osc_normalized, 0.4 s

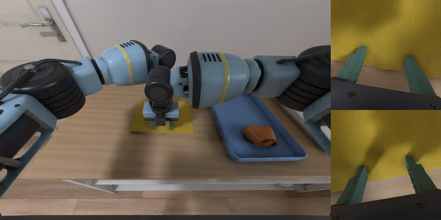R 481 13 774, 6 0 -100, -3 -100 0, 59. L 616 9 775, -5 0 -100, 3 100 0, 60. Base. Head 0 49. Camera 237 0 1149, 66 0 -75, 0 -100 0

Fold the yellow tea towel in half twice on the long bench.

[-0.001, 0.000, -0.006, 0.008, -0.005, -0.003, 0.03, 0.000, -0.004, 0.000, 0.002, -0.002, -0.004, 0.03, 0.000, 0.000, 0.000, 0.000, 0.000]
